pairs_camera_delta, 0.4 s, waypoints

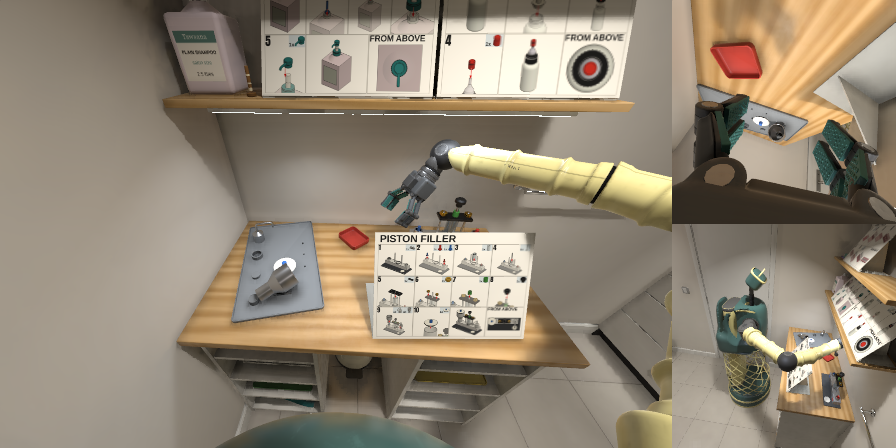R 194 -33 746, -57 74 36, 27 58 -77, 92. Base. Camera 641, 0 -79 -61

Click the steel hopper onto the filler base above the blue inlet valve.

position x=-112 y=+44 z=-16 rotation rx=+1.9 ry=-2.3 rz=-7.1 grip=+13
